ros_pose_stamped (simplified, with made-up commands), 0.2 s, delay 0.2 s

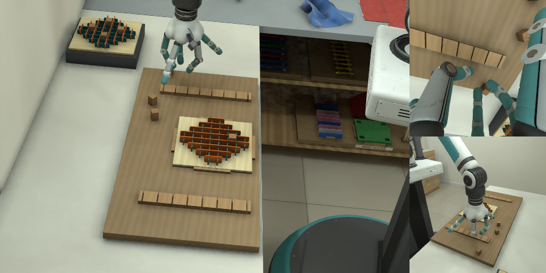R 657 -31 98, 0 1 -100, 89 -45 -1, 33, tips 0 -24 147, 112 -36 130, 15 19 147, -14 20 147, -113 -37 129. Camera 292 1443 1068, 15 -77 -63, -97 -25 7
pose: {position: {x: 0.6569, y: -0.0311, z: 0.0980}, orientation: {x: -0.852, y: -0.524, z: -0.004, w: 0.006}}
gripper: {position: 0.0327}
thumb: {thumb_x: 0.0000, thumb_y: -0.0244, thumb_z: 0.1470}
index: {index_x: 0.1117, index_y: -0.0362, index_z: 0.1303}
middle: {middle_x: 0.0146, middle_y: 0.0194, middle_z: 0.1471}
ring: {ring_x: -0.0142, ring_y: 0.0198, ring_z: 0.1465}
little: {little_x: -0.1127, little_y: -0.0367, little_z: 0.1293}

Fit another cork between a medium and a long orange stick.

pose: {position: {x: 0.7011, y: -0.0797, z: 0.0944}, orientation: {x: -0.868, y: -0.496, z: 0.000, w: 0.000}}
thumb: {thumb_x: 0.0000, thumb_y: -0.0245, thumb_z: 0.1470}
index: {index_x: 0.1141, index_y: -0.0371, index_z: 0.1278}
middle: {middle_x: 0.0148, middle_y: 0.0195, middle_z: 0.1470}
ring: {ring_x: -0.0143, ring_y: 0.0199, ring_z: 0.1465}
little: {little_x: -0.1122, little_y: -0.0363, little_z: 0.1297}
